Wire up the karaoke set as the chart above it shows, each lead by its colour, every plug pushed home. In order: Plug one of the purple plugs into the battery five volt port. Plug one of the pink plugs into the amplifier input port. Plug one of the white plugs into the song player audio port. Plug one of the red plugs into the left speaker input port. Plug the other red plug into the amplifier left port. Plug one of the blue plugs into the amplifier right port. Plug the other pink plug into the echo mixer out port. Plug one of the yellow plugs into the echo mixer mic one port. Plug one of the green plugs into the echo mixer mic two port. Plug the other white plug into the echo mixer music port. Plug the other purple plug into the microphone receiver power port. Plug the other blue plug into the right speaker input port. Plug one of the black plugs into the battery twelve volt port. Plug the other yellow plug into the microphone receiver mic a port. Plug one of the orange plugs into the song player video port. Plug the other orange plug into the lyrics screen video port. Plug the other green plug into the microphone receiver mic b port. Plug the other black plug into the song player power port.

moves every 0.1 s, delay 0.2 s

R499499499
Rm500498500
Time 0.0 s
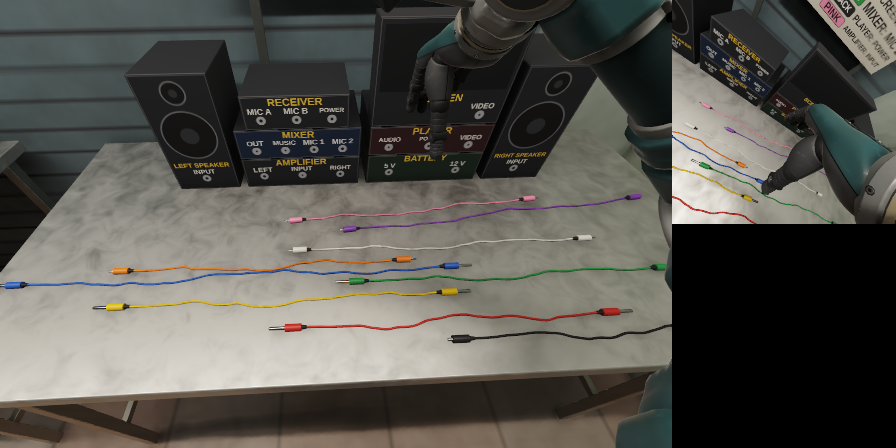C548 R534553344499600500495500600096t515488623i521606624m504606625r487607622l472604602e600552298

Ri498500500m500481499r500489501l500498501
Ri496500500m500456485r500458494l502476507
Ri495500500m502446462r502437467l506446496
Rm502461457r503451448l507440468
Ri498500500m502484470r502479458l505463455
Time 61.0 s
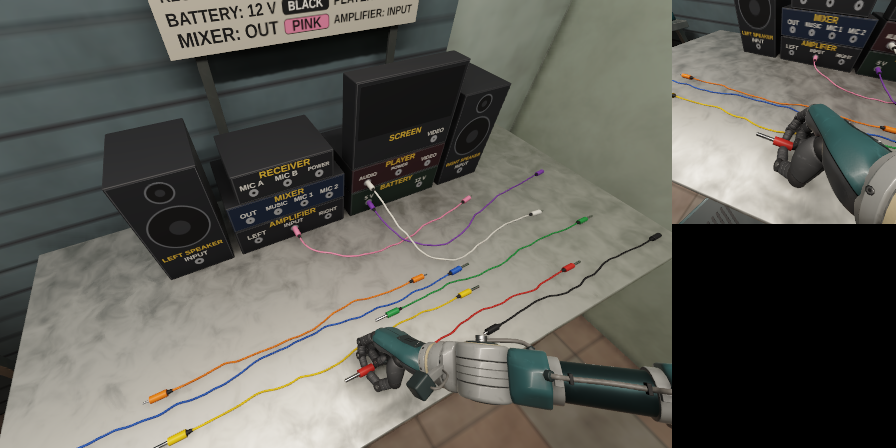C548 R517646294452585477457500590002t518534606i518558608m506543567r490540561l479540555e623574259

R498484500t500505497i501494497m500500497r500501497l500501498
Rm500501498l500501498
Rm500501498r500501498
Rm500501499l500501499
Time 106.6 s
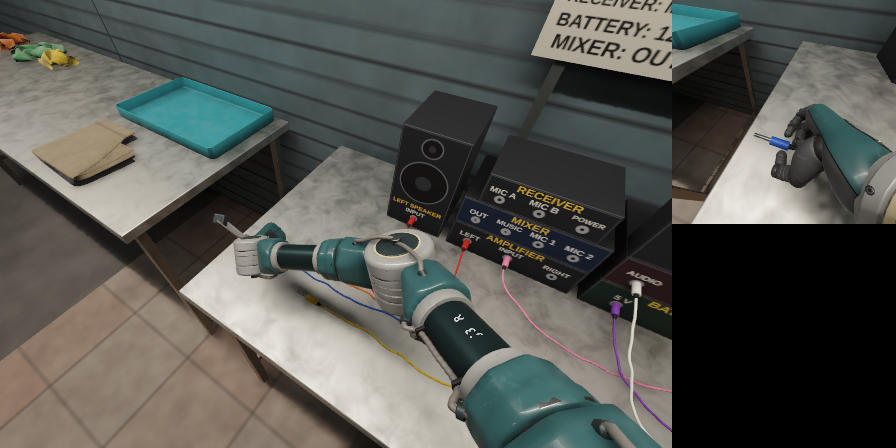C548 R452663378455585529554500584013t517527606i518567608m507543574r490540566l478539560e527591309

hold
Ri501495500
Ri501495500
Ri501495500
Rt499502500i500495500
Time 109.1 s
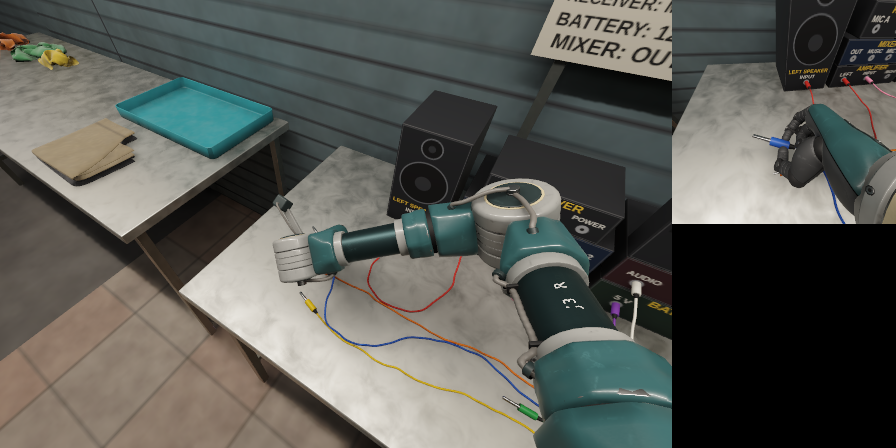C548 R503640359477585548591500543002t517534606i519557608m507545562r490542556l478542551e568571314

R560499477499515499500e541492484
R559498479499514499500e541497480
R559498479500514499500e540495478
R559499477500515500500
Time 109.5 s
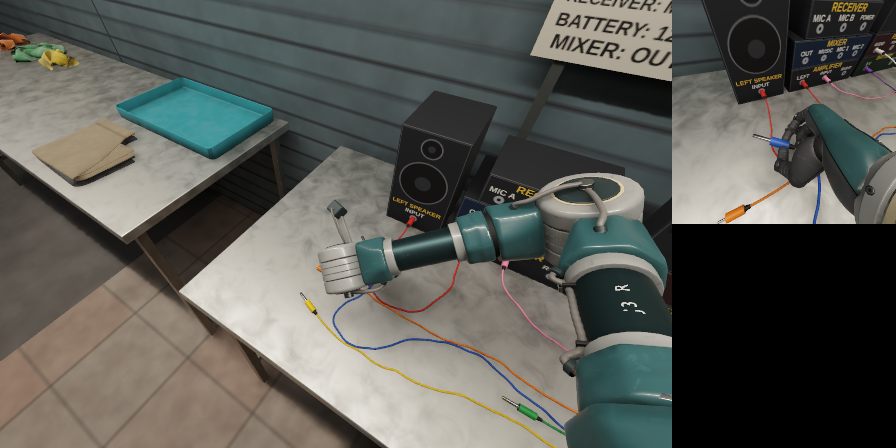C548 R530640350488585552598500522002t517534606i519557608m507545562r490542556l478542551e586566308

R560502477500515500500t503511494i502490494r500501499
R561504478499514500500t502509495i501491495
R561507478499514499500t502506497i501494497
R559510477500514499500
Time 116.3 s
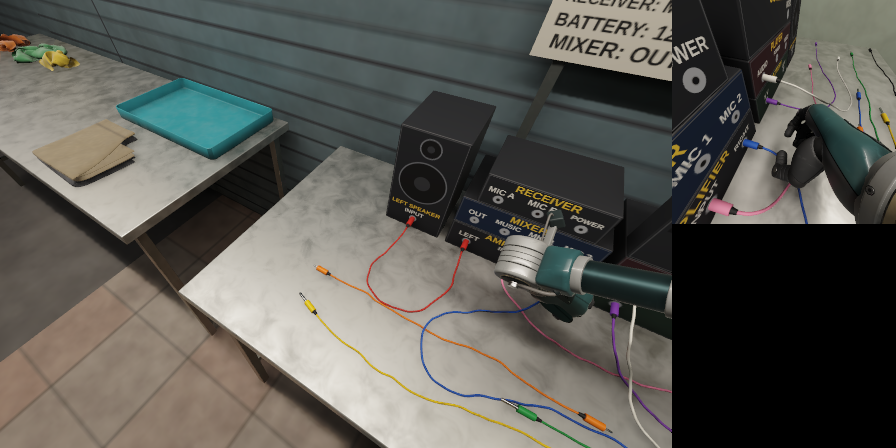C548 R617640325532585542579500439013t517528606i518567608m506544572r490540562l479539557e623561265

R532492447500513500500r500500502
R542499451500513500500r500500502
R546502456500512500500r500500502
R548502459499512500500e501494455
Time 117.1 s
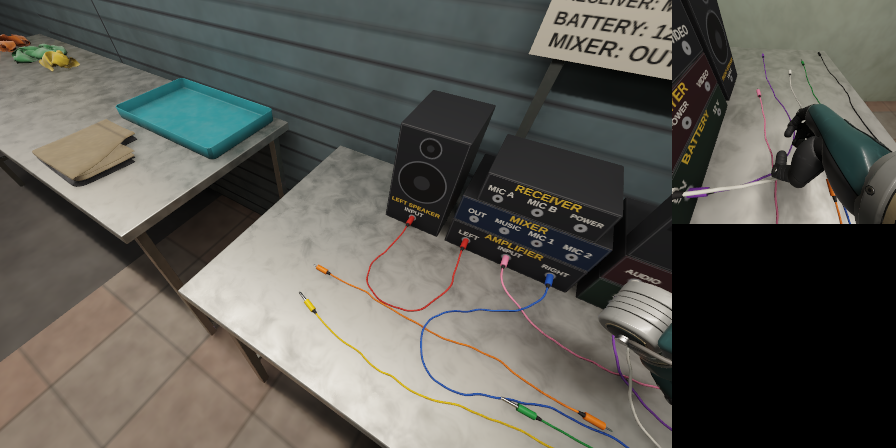C548 R650636287545585528553500415013t517527606i518567608m506544574r490540566l478539559e628555227

R554500468500512500500e499498484
R553500471500512499500e500499493
R553502476500512499500e501501505
R550510483500512500500e503504520
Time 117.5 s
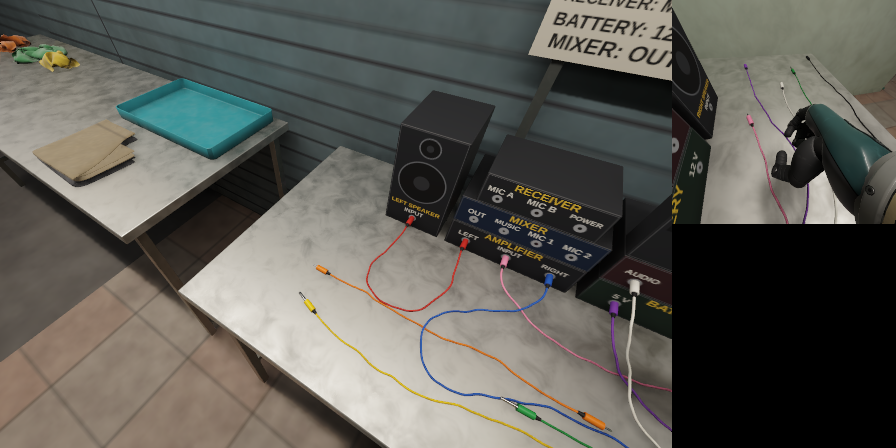C548 R675638273549585520537500407013t517527606i518567608m506544574r490540566l478539559e627554220

R545518489500512500500e503507535
R532524497500510499500e503506545
R518527503500507499500
R508523506500505499500
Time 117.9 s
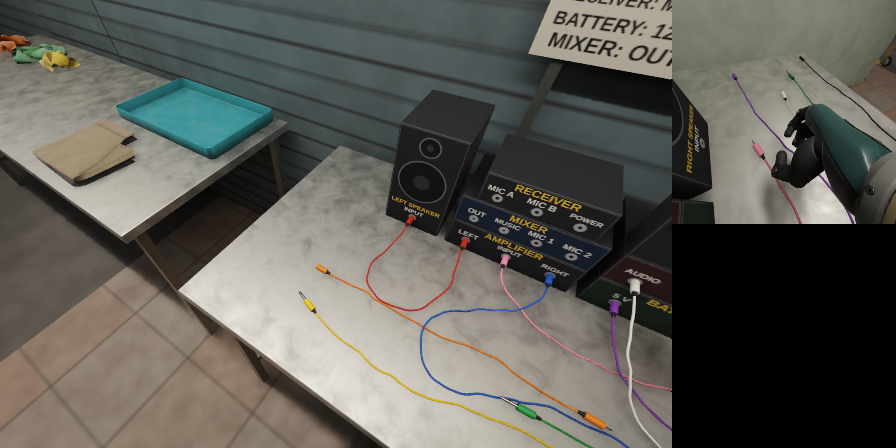C548 R694645267552585511520500402013t517527606i518567608m506544574r490540566l478539559e628556232

R503516505
R500508502500501500500
hold
hold
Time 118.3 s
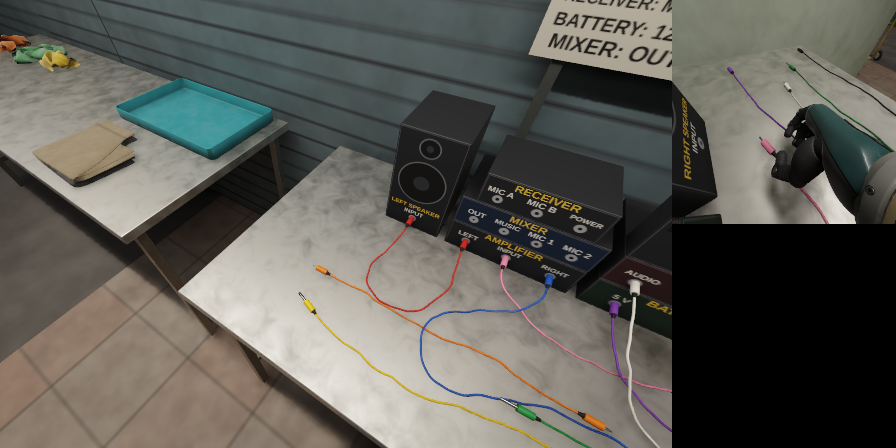C548 R697653269553585508515500401013t517527606i518567608m506544574r490540566l478539559e628559243

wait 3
R498499499
hold
R498498499
hold
hold
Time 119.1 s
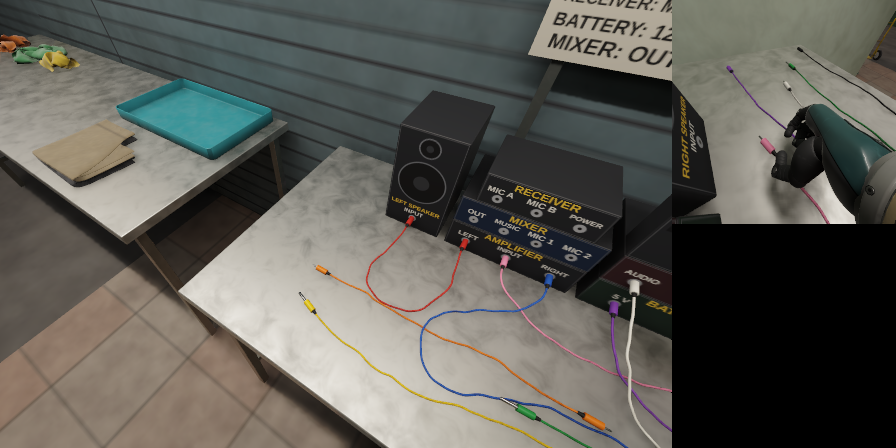C548 R697653269553585508515500401013t517527606i518567608m506544574r490540566l478539559e628559243

hold
R502503499500501500500
R506507500500503500500
R510512500500504500500
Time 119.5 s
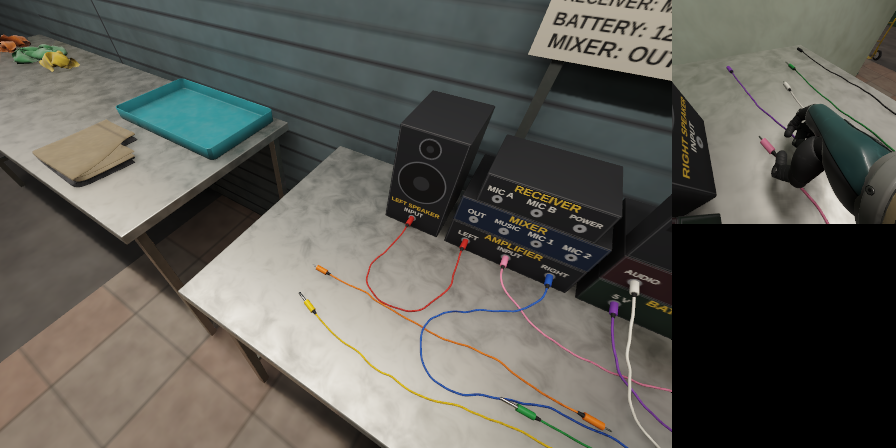C548 R698654269553585508515500401013t517527606i518567608m506544574r490540566l478539559e628559245

R513515500500505500500e492523529
R511516500
R505515499500502500500
R502509500
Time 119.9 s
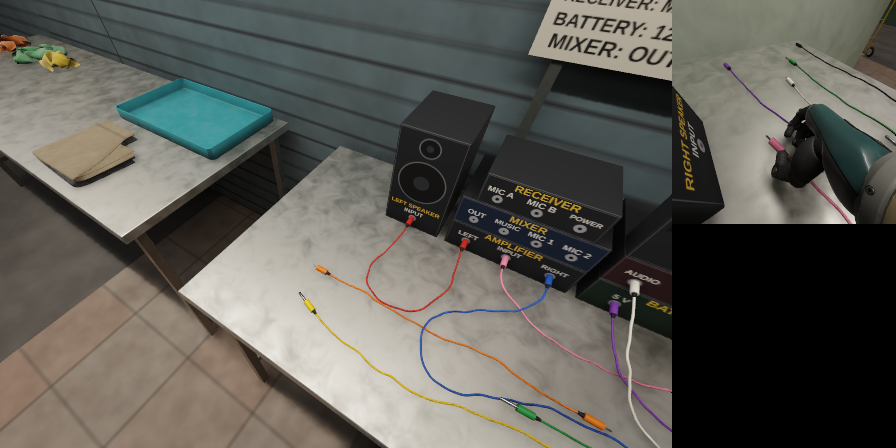C548 R703660269553585505509500400013t517527606i518567608m506544574r490540566l478539559e625566255

R500504499
hold
R498499499
hold
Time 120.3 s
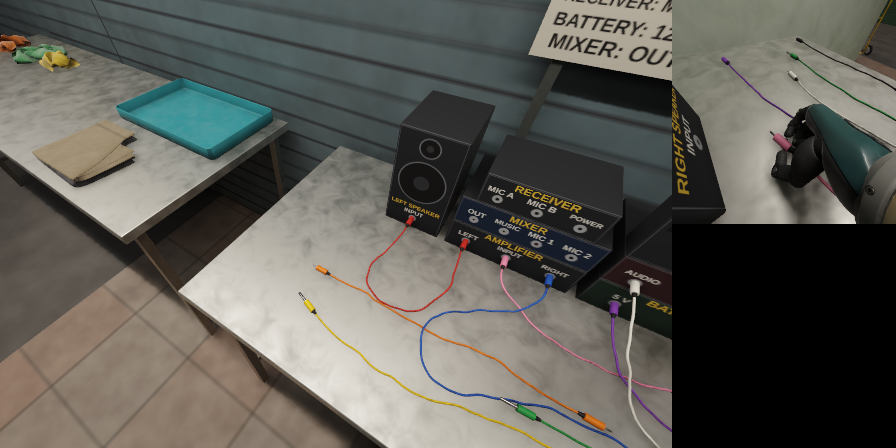C548 R704663270553585504508500400013t517527606i518567608m506544574r490540566l478539559e623570258

hold
Rt500505500i500495500
hold
Ri500495500
Ri500495500
hold
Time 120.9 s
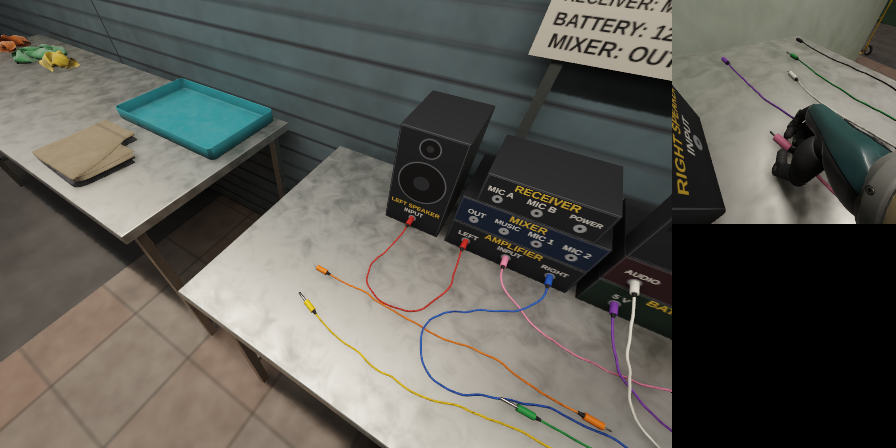C548 R704663270553585504508500400007t517531606i518563608m506544574r490540566l478539559e623570258

Rt500500499i500498499
Rt501506497i501494496m500500498r500500497l500500498
Rt502512494i503489493m500500497l501500497
R498495498t501508497i501492496m500500497r500500497
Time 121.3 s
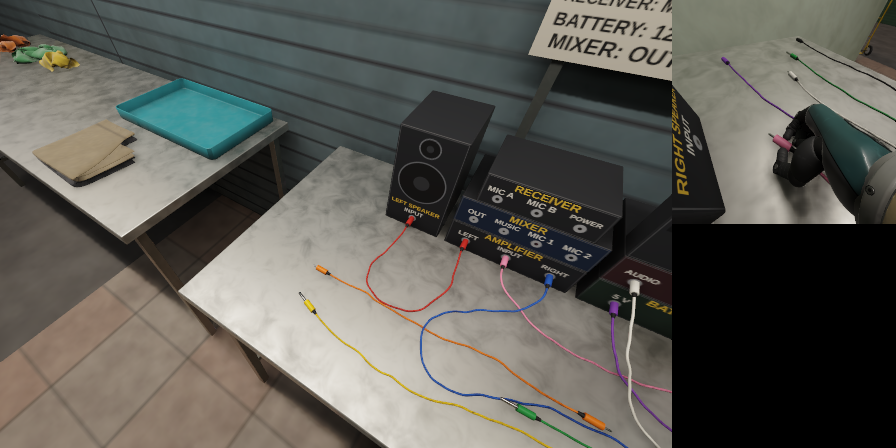C548 R704663270553585504508500400005t517532606i518560607m506544574r490540566l478539559e623570258

R498489498t501509497i501491496m500500497r500500497l501501497
R496481495t501506498i500492497m500500497r500500497
R492474491500498500500t501504499i501494498m500500497r500500497l500501498
R487468484499496500500m500500497r500501497l500500498
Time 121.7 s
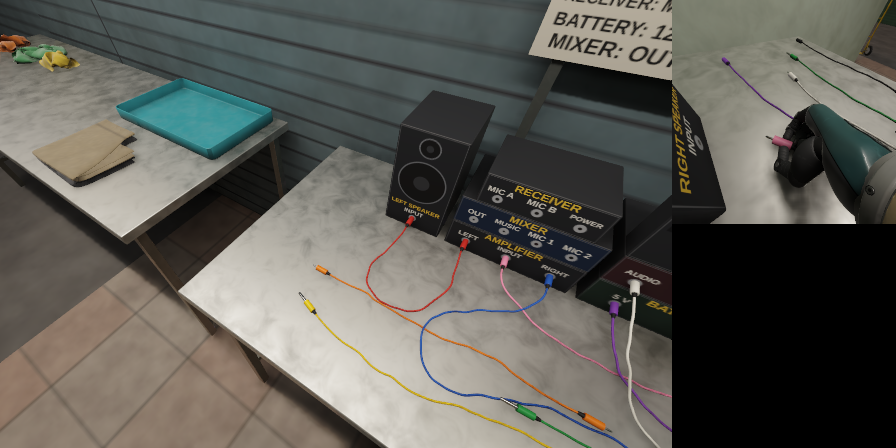C548 R704661269553585504508500400001t517535605i518558607m507544570r490540562l479540555e625566255

R482464477499494500500t501505498i501493496m500500497l500500498
R471465480500493502500t501507497i502492495m500500497r500501497l500501498
R458471492499491505500t501508496i502490494m500500497
R449479509498490507500t501510495i502489493m500501498r500501498l500501499
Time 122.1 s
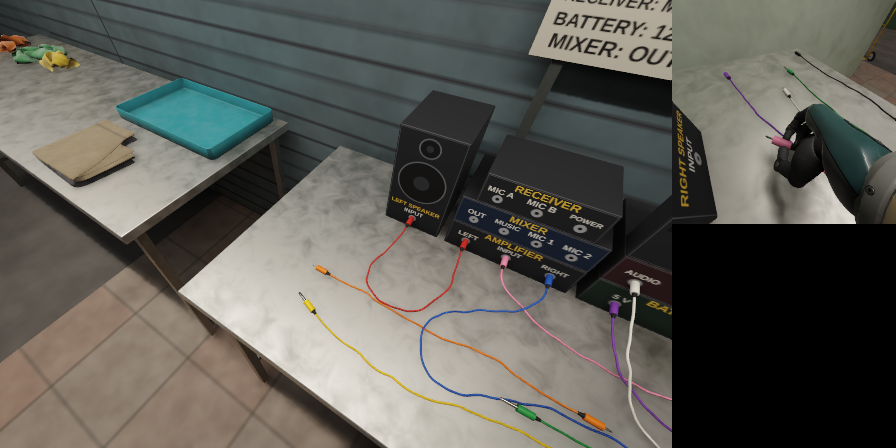C548 R698647263552585507515499401002t518535605i518558608m507544566r490541558l479540553e628554232

R446488523497491508500t502511495i502488493l500501499
R446493530497491509500t502512494i503487492m500501499r499501499
R446494531497492509500e501504505
R446494531497492508500t502514494i503485492e502508511
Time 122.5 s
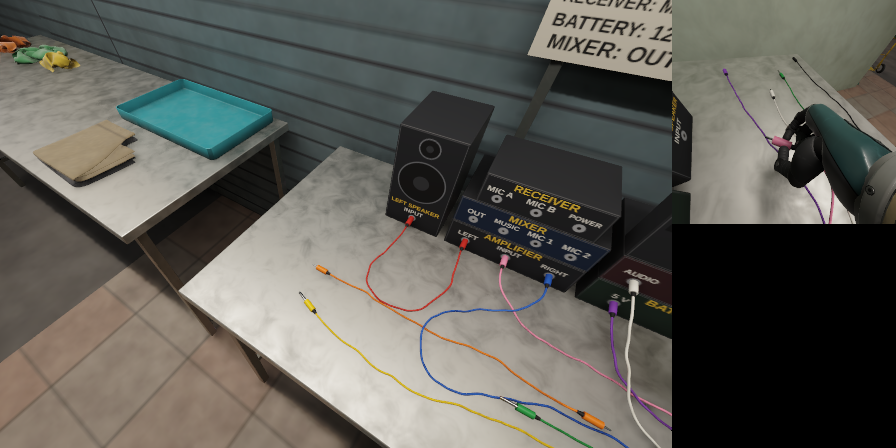C548 R676639268542590511528499404002t517535605i518558607m507545563r490542556l478542551e628550224

R446495532497492508500r500501500
R447497534498492506500
R448500535498492504500
R449499536499492503500
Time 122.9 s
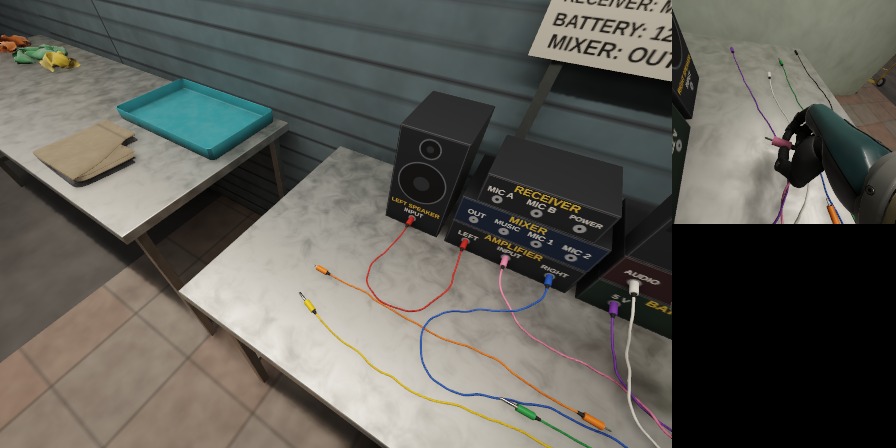C548 R653637282530595512540499408002t517535606i519557608m507545563r490543556l478542551e628553230

R448495536500492502500t503513494i502487492
R447494535500492501500t503511495i502489493
R448497536500492500500t502506497i500492495r500500499
R450499538500492500500t503506497i499493495
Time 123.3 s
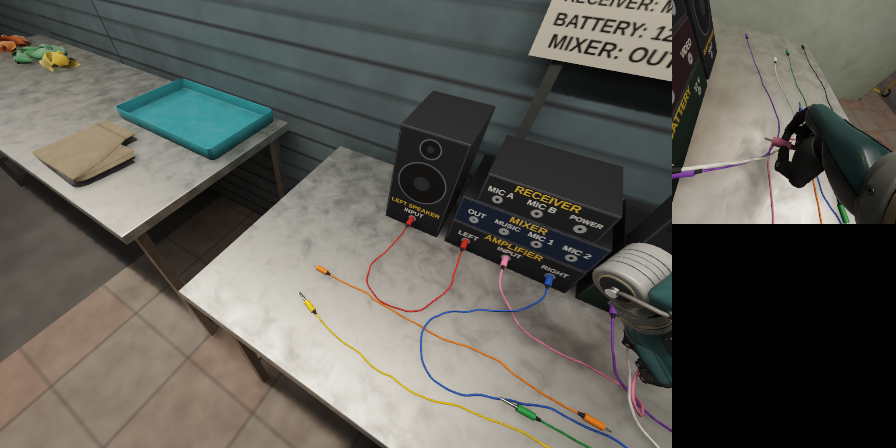C548 R631636298525596515551499414002t517535606i521557608m507545563r490543556l478542551e628557245

R452498540501492499500
R453497540503492498500i501493496e483508548
R455496538504492497500
R457496539505492495500
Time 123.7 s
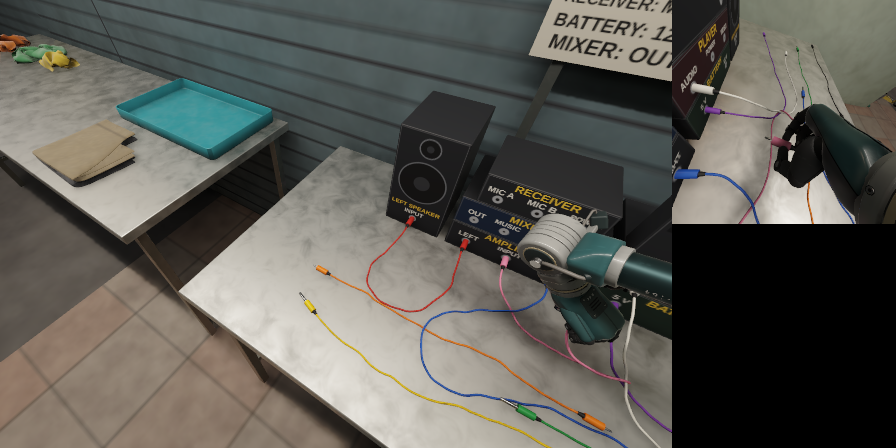C548 R610635315525595518561499421002t518534606i518557608m507545563r490543555l478542551e622562266

R457497542506492494500e472500548
R456499544506492494500e465489552
R455499544507492494500e459484551
R460501543506491495500e457484545
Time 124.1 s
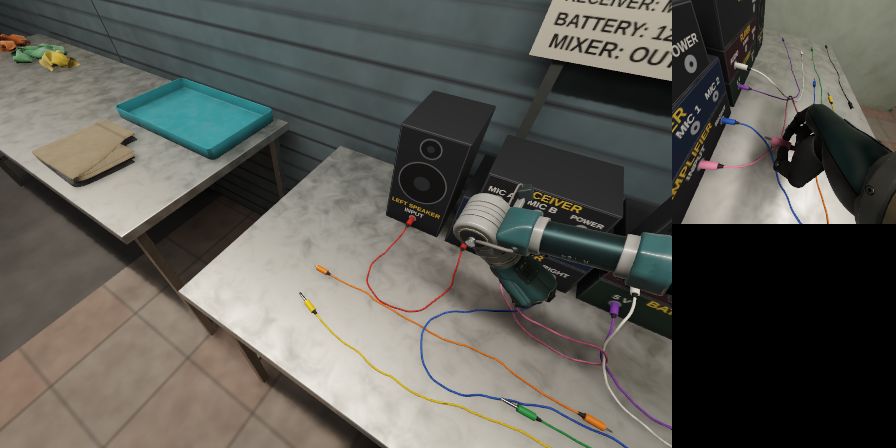C548 R591633333529591528570500429002t518534606i518557608m507545563r490543555l478542551e609561288

R472502544505491496500t502508497i502492495e461491535
R487504542504492497500t502509496i502490494
R501507537503493499500t502511495i502489493
R509507527501494500500t502512494i502487492
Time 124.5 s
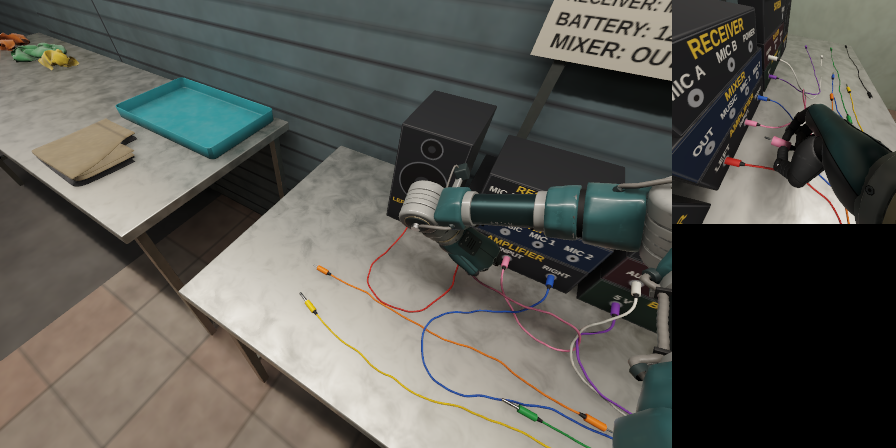C548 R577634353531587539579499438002t518534606i519557608m507545563r490543555l478542551e594557303

R511505517501495500500t502514493i503486491
R507503509
R503501503t503513493
Rt503508497i501491495
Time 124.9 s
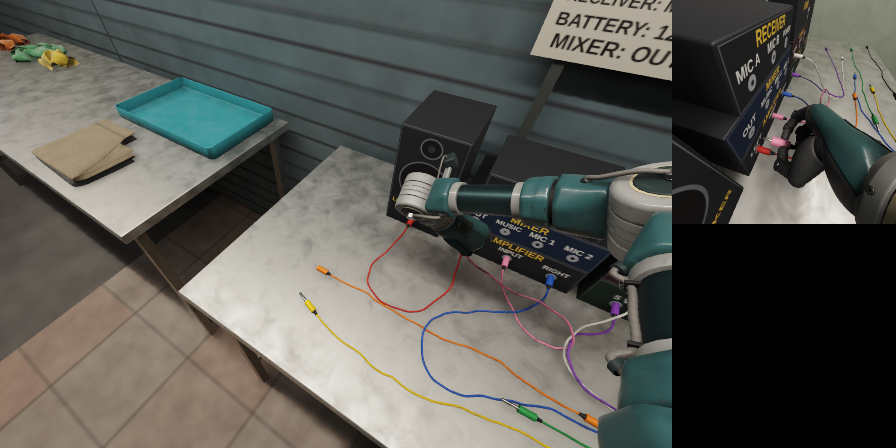C548 R580637364529586543583500445002t517535606i521557608m507545563r490543555l478542551e592558304

Rt502506498i500493496
hold
hold
hold
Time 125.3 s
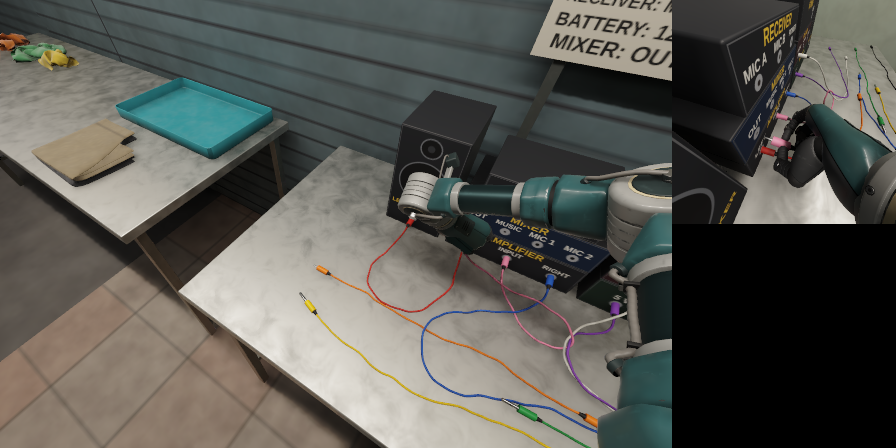C548 R581638365529586543583500445002t518534606i518557608m507545563r490543555l478542551e592559304

R500499498
hold
hold
hold
R501499501
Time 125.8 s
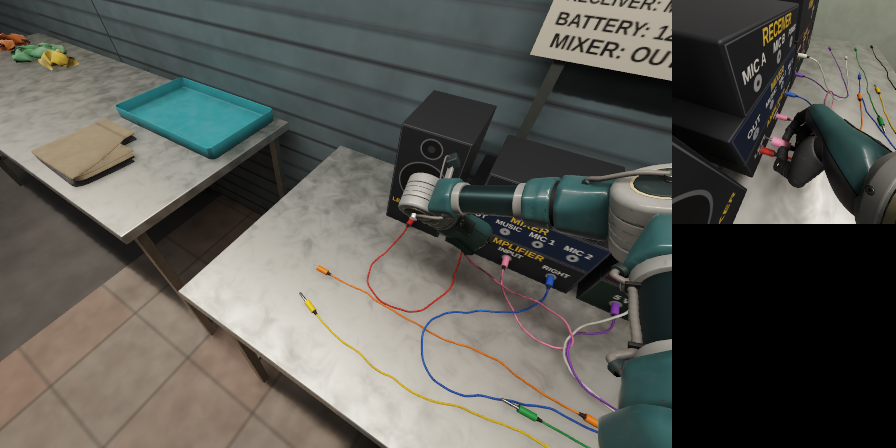C548 R581638365529586543583500445002t518534606i518557608m507545563r490543555l478542551e592558304

R503499502499500500500
R503499503
R502498503
R502498503
R502499502
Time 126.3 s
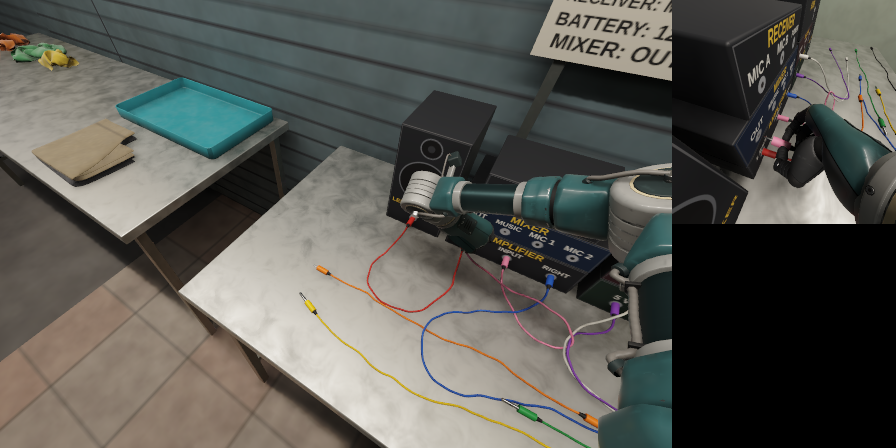C548 R582638366528586542583500445002t518534606i518557608m507545563r490543555l478542551e592558304

R502499502
R501499502
R500499501
hold
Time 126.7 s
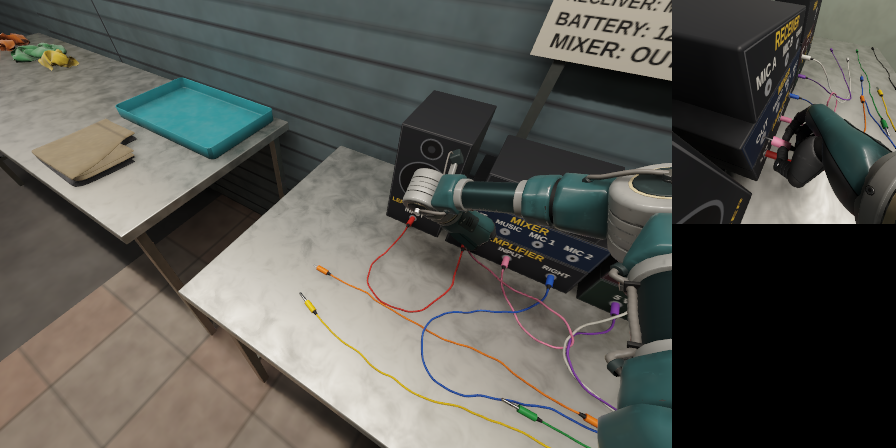C548 R584637368528586542583499445002t518534606i518557608m507545563r490543555l478542551e591558305

hold
Rt502508497
R499497499t502508496
R499495500501500499500t502509496i502491495
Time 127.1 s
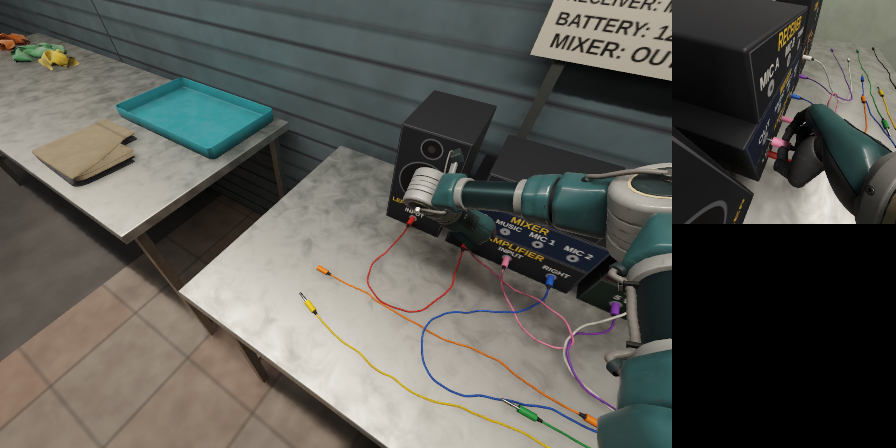C548 R584637368528586542583500445002t518534606i518557608m507545563r490543555l478542551e591559305

R500495501t502511495i502490494
R501497502t502508496i502492495
R502498503t502509496i502491495
R502498504t503511495i502490494
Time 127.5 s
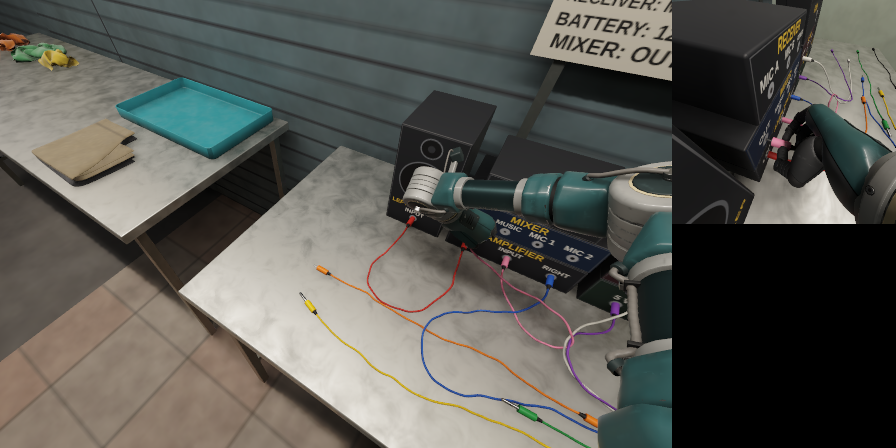C548 R584636368529586543584499445002t517534606i518557608m507545563r490543555l478542551e591558305

R502498505t503513493i502488492
R502499505t503515492i503486491
R503499505t504516491i503484490
R503498505t504518490i503483488
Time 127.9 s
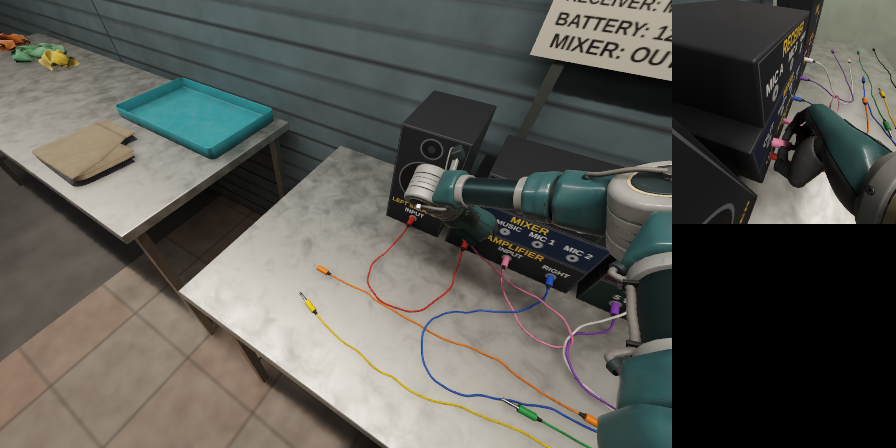C548 R585636370529586543583499445002t517534606i520558608m507545563r490543555l478542551e591558305

R503498506
R504498507
R505499507
R504498507
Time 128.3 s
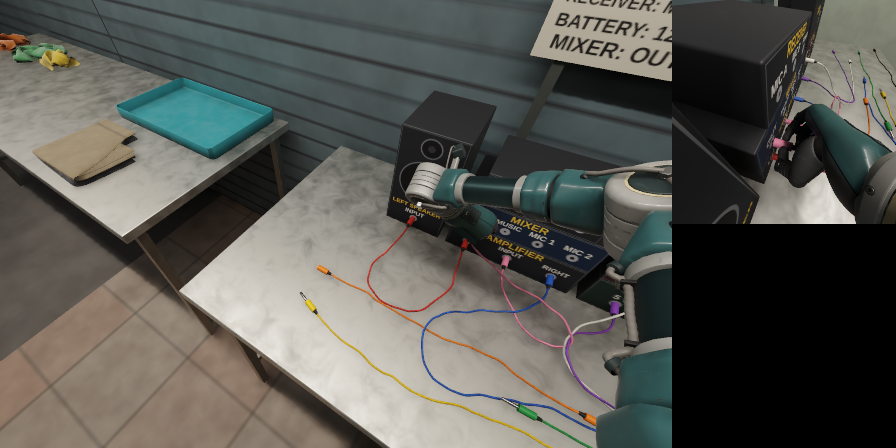C548 R586636372529586543583499445002t517534606i518558608m507545563r490543555l478542551e591558306

R504498506
R504498506
hold
Rt504517490
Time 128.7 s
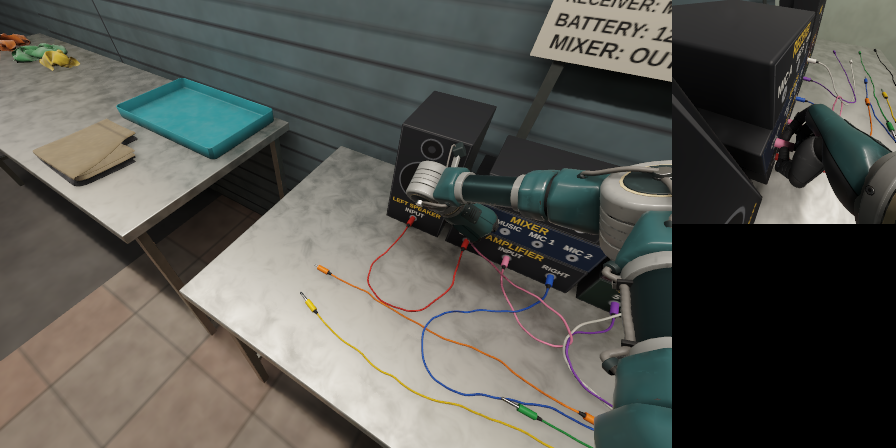C548 R586636373529586543584499445002t516535606i518558608m507545563r490543555l478542551e590559306

R503498504t503513493i503486492
R502498502t501505498i501495498
R500498500t501499500i500501500
R500499499t501498500
R499499497t501497501i500502500
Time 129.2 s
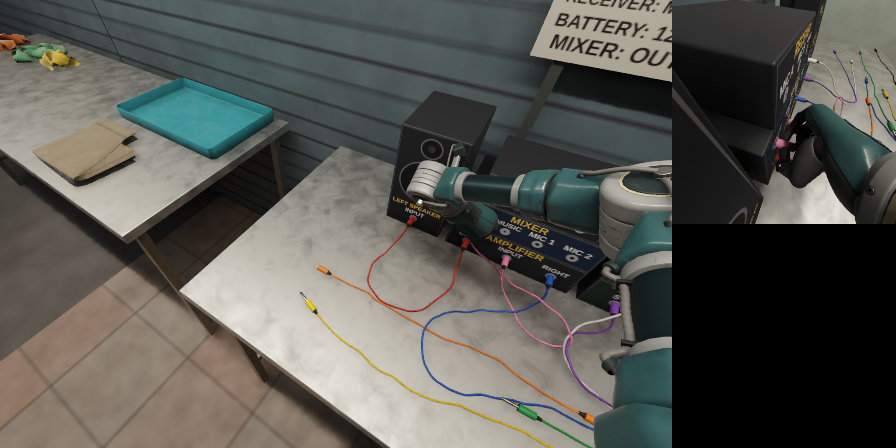C548 R586636373529585543583499445002t515535605i518558609m507545563r490543555l478542551e590559306

R496494493t500497501i500502500
R493489489t500494501i499507500m500499502r500499501l500499501
R488486483500502500500i499507499m500499505r500499502
R482486477500505500500t501497500m500500506r500499505l501498505
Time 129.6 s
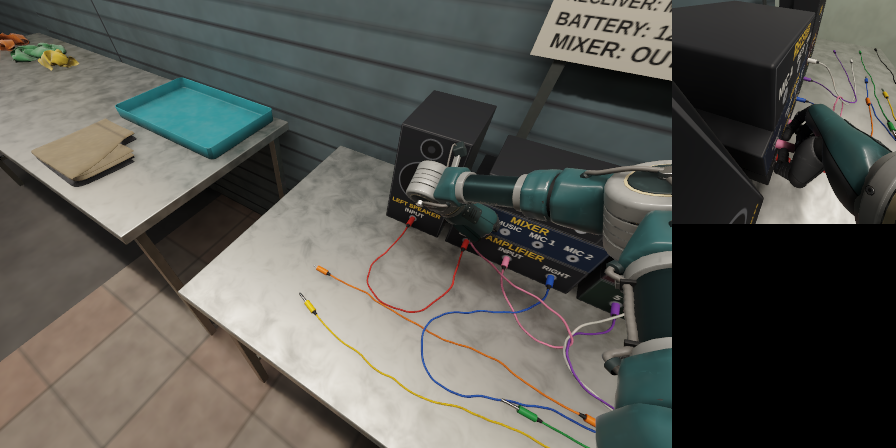C548 R585635371529585543583499445007t516531606i518561608m507545563r490543555l478542551e592557304

R476485468500510500500m500500506r500499504l501499504
R472484461500513499500t501500500m500500506r500499506l501499506
R472485459501514499500m500499505r500499505
R474488461501514500500t501500500r500499504l500499503
